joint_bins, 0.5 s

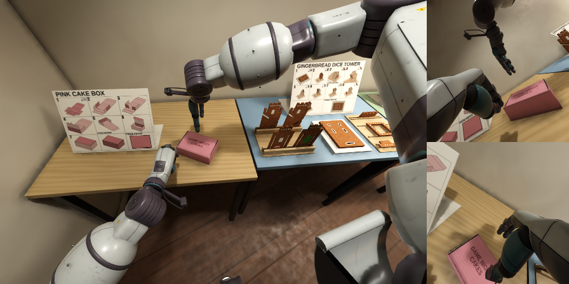R joints 120 40 -118 113 64 -69 97, 675 -124 170, -15 5 -99, 95 -28 -15, 91, tips 21 2 153, 30 114 155, 6 114 154. L joints 23 36 -46 132 -27 -48 56, 562 13 103, 64 -22 -73, -69 24 -68, 0, tips 17 -55 152, 30 -63 154, 5 -65 155. Torso joints 530. Base. Camera 149 -24 642, 62 -20 -76, -31 -95 0

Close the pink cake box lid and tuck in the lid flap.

129 129 129 129 129 127 128 196 128 128 128 128 128 128 128 128 128 128 129 128 131 130 126 127 0 129 126 127 129 129 128 128 129 127 128 128 128 128
